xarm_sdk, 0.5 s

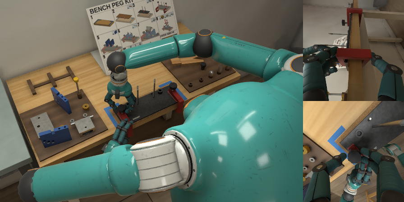R 459 118 59, 1 0 -100, -64 -77 0, 34, tips 0 -26 145, 12 25 146, -12 25 147. L 397 123 -9, 53 -85 -1, 0 0 -100, 70, tips 0 45 146, 12 -43 146, -12 -43 146. Base. Camera -203 425 934, 54 -37 -75, -53 -85 3
right.set_servo_cartesian([459.4, 117.8, 59.4, -179.9, -0.5, -39.7])
right.set_gripper_position(227)
right.move_thumb(0.0, -25.8, 145.5)
right.move_index(11.5, 25.1, 146.4)
right.move_middle(-11.5, 24.9, 146.7)
left.set_servo_cartesian([397.4, 122.7, -8.6, -90.3, 0.0, -148.3])
left.set_gripper_position(475)
left.move_thumb(0.0, 45.0, 145.5)
left.move_index(11.5, -42.6, 145.7)
left.move_middle(-11.5, -42.6, 146.3)
base.move(0.0, 0.0, 0.0)

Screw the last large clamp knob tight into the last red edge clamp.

right.set_servo_cartesian([459.2, 117.6, 62.7, -180.0, -0.6, -38.4])
right.set_gripper_position(72)
right.move_thumb(0.0, -5.7, 138.9)
right.move_index(11.5, 9.3, 142.8)
right.move_middle(-11.5, 8.7, 142.2)
left.set_servo_cartesian([397.3, 122.8, -8.3, -90.4, -0.1, -148.3])
left.set_gripper_position(374)
left.move_thumb(0.0, 19.8, 141.5)
left.move_index(11.5, -26.1, 143.6)
left.move_middle(-11.5, -26.1, 144.1)
base.move(0.0, 0.1, 0.0)
